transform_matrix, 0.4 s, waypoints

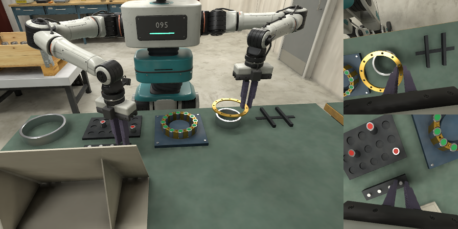R 477 -147 905, 0 0 -100, 47 88 0, 22. L 329 328 954, 0 0 -100, -3 100 0, 16. Base. Camera 1078 24 1405, -84 1 -55, 2 100 -2
right matrix: -0.882 0.472 0.000 0.477 0.472 0.882 0.004 -0.147 0.001 0.003 -1.000 0.905; gripper: 0.022
left matrix: -1.000 -0.029 -0.004 0.329 -0.029 1.000 0.001 0.328 0.004 0.001 -1.000 0.954; gripper: 0.016
base: 0.000 0.000 0.000

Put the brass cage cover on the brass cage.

right matrix: -0.882 0.471 0.001 0.477 0.471 0.882 0.004 -0.147 0.001 0.004 -1.000 0.905
left matrix: -1.000 -0.027 -0.002 0.354 -0.027 1.000 -0.010 0.177 0.002 -0.010 -1.000 0.955; gripper: 0.000
